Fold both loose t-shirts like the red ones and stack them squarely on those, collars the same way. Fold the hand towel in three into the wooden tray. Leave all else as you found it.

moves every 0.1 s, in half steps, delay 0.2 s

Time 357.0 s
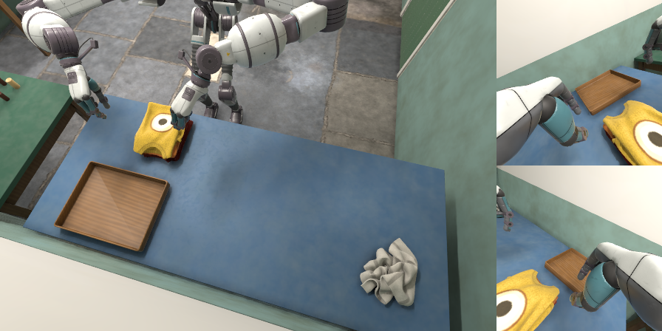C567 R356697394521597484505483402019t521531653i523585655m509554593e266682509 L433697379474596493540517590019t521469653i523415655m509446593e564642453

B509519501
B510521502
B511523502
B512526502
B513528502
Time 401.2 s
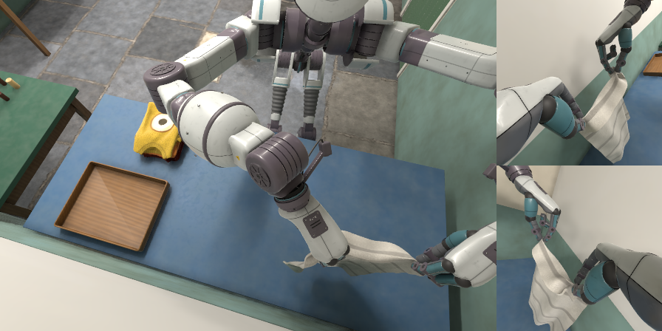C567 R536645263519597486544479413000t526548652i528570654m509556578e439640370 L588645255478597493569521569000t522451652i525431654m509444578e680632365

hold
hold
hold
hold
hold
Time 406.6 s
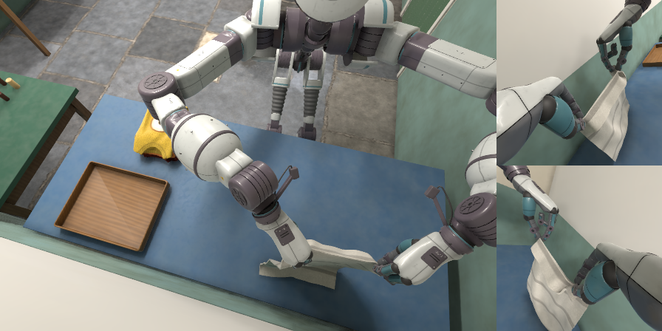C567 R528676265519597485544478413000t526548652i528570654m509556578e427656376 L582676256478597492569522569000t523451652i525431654m509444578e686643365

R525528545 L527528545
R525528545 L525528545
R523528545 L523528543e535510533
R519528545 L517530543e531508531
R515530543 L515530543e529512529
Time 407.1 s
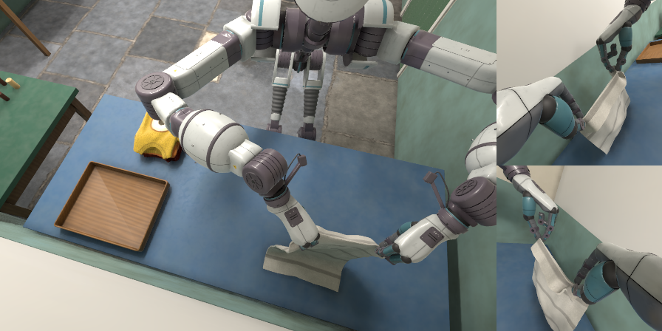C567 R534683276519597485544478413000t526548652i528570654m509556578e424659378 L588683268478597492569521569000t523451652i525431654m509444578e696646374

R513532542 L513532542502502500500e527516527
R511532540502498500500 L511530540e525512527
R509532538 L509532538504500500500
R507534536504500500500e488506512 L507532536
R507534536 L507534534
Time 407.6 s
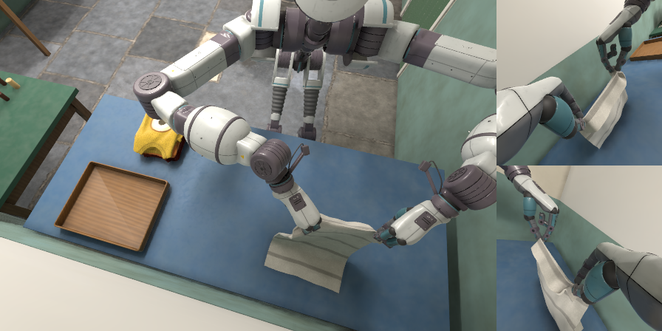C567 R538691287519597486544479413000t526548652i528570654m509556578e420662381 L592691278478597493569521569000t523451652i525431654m509444578e703649381

R509534534 L507534534502502500500
R509534534504498500500 L507534534
R507532530 L507532532502500500500
R505530530 L507530530504500500500
R505530530502500500500 L507528530
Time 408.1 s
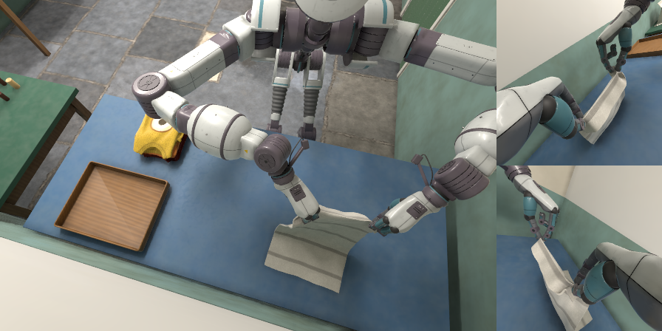C567 R540700296519597488544481412000t526548652i528570654m509556578e418665384 L593700287478597494569520569000t523451652i525431654m509444578e707653386

R507530528 L505528528
R507526524502500500500e494506506 L505524524502500500500
R503516516 L504516514
hold
hold
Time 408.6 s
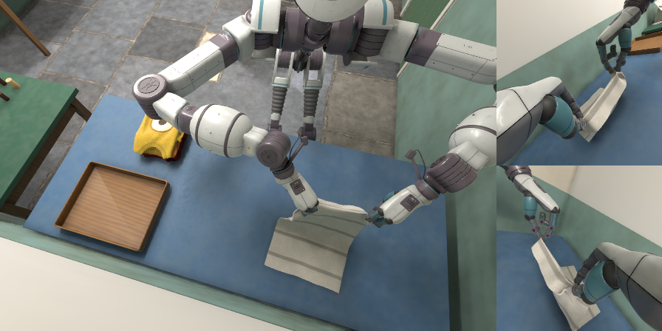C567 R541707303519598489544482412000t526548652i528570654m509556578e416668385 L595707294478597496569519570000t523451652i525431654m509444578e710656390

L500500500
hold
hold
hold
hold
hold
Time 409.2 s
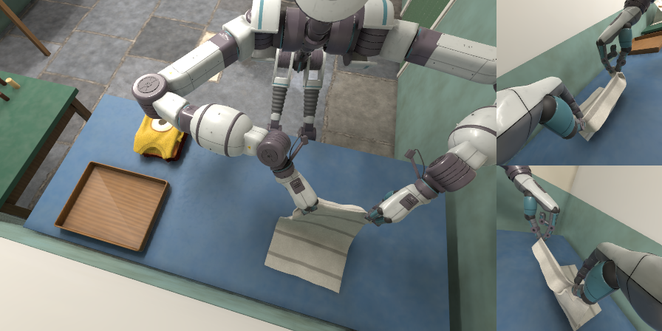C567 R541707303519598490544482412000t526548652i528570654m509556578e416668385 L595707294478597496569518570000t523451652i525431654m509444578e710656390

hold
R500500502 L500500502
R502506508 L502506510
R503514518502500498500 L505514518502500500500
R505520524 L507520522e506498512
R507520524504500500500 L507520522504500500500e508502512
R507522526504500500500 L505520524504502498500e510508512
R507520526504502500500 L507522526504502498500e510506514
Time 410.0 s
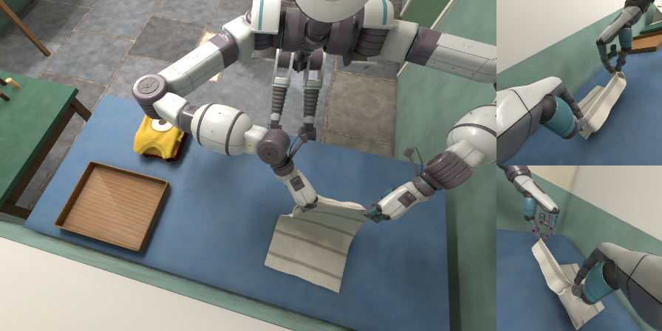C567 R542711307520598491544483412000t526548652i528570654m509556578e415670386 L596711298478597498569517570000t523451652i525431654m509444578e712656393

R507528528504502500500 L507526528
R507526530504500500500 L507524528504500500500
R507522530504500498500 L507522528506500500500
R507526532504500498500 L507526530
R509528532504500500500e496506504 L507526532504502498500
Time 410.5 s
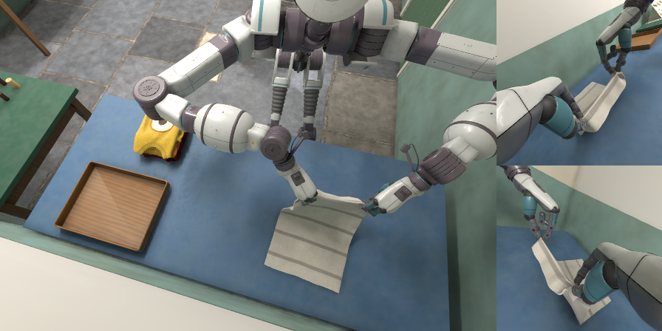C567 R544717315520598494543486411000t526548652i528570654m509556578e415673387 L598717305479598501570515570000t523451652i525431654m509444578e715659396

R509526532506500500500 L507526532504502498500
R509526534506500500500 L507528532506502500500
R507528534506502498500 L507530532506500500500
R507530534506502498500 L509528530508500498500
R507528532508500498500 L507526532508502498500
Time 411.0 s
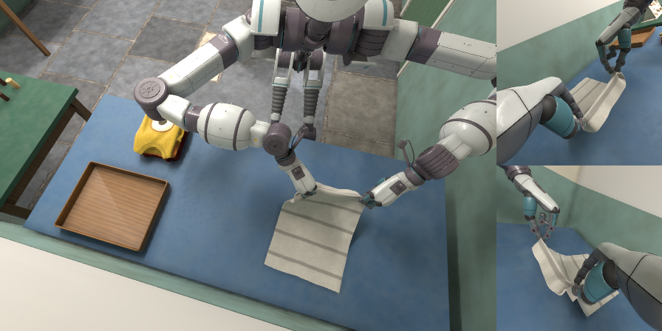C567 R546724323521598498542489410000t526548652i528570654m509556578e414676388 L600724314479598505571511570000t523451652i525431654m509444578e717662401

R507528532508500500500 L507528532508502498500
R507528534508500498500 L507528532508502498500
R507528534508502498500e500508502 L507528532508500498500
R507528534508502498500 L507528532508502498500
R507528534508500498500 L507528532510502498500
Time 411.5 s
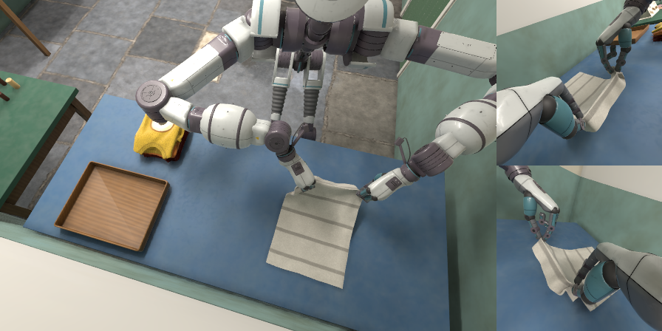C567 R548731332523597504541495409000t526548652i528569654m509556578e414680389 L602731322481597512571506570000t523451652i525431654m509444578e719664404

R507528534510500498500 L507528530510502498500e506500508
R507528532510500498500 L507528530510500498500
R509528532512500498500 L507528532512500498500
R507528534516500499500 L507528534516500497500
R507526534518502497500 L507526532518502497500
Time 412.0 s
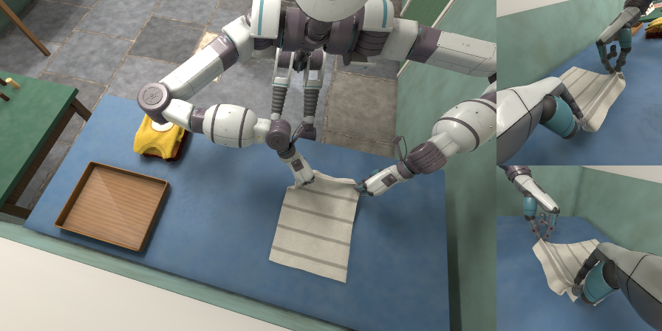C567 R550738341524596512540501409000t525548652i528569654m509556578e414684389 L604738330482596520572499569000t523451652i525431654m509444578e720665407

R505526530518502497500 L505526526520502495500
R503528522518500497500 L503528520518502497500
R502530510514500496500 L502530508512500496500
R500532500e502510500 L500532500506500498500
R498534496 L498532494e493502484
